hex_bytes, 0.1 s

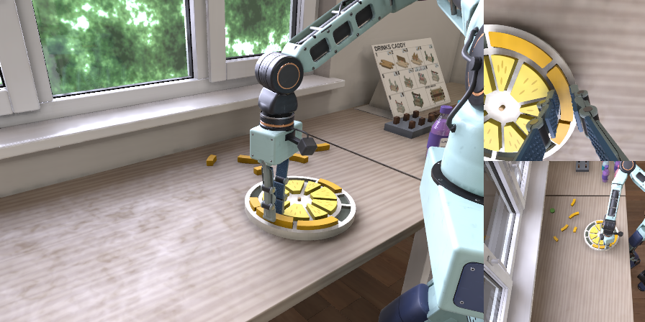R 66 415 664, 1 100 0, -62 1 -79, 19. Base. Camera 466, 0 42 91, 100 0 0

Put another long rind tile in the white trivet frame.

800800800800800800C01800800800
